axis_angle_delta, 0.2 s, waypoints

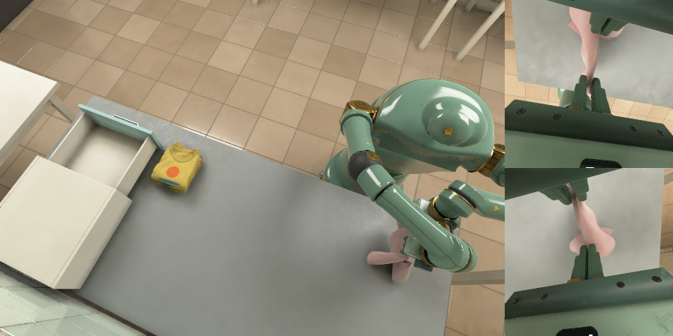R 586 18 173, -15 1 -99, 1 100 0, 2. L 503 18 176, 12 0 -99, -2 -100 0, 9. Base. Camera 850 -359 1060, -35 -16 -92, -38 93 -2

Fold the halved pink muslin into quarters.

right position: 0.1 -1.6 2.5; rotation: 0.03 -0.31 -0.95 14.0; gripper: 0.0
left position: 0.4 0.6 2.6; rotation: 0.05 -0.32 -0.94 13.7; gripper: 0.5
base: 0.0 0.0 0.0
